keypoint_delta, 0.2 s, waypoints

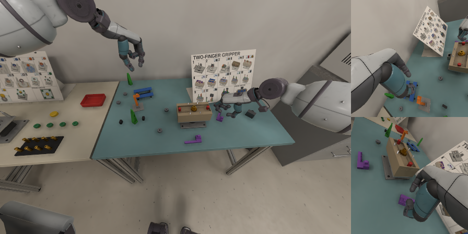R 275 505 439, -5 100 2, -83 -5 56, 13, tips 24 35 133, 26 81 135, 9 54 93. L -180 261 518, 0 100 0, -59 0 -80, 14, tips 21 -34 153, 23 -82 154, 8 -55 93. Base. Head 11 51. Camera 560, 0 77 63, 100 0 0

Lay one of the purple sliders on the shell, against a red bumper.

R501525500504501498496501503t500500500i500500500m500500500 L501500500502501504496501497t500500500i500501500m500500500 B500500500
